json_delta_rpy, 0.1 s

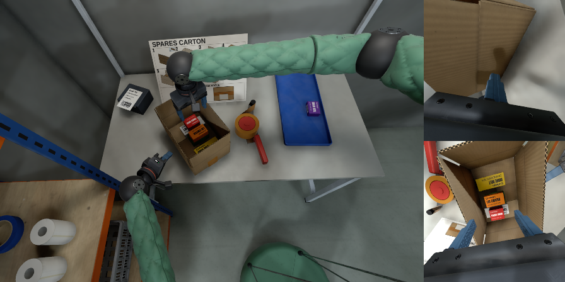R 836 22 221, 0 0 -100, -4 100 0, 85. L 797 179 86, 48 -71 -52, -3 58 -81, 0. Base. Camera 414 157 845, 40 -19 -90, -52 -85 -6

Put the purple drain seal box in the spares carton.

{"right": {"position": {"x": -6.8, "y": -19.0, "z": 6.3}, "rotation": {"roll": 0.0, "pitch": 0.0, "yaw": -0.9}}, "left": {"position": {"x": -0.1, "y": -0.4, "z": 0.2}}}
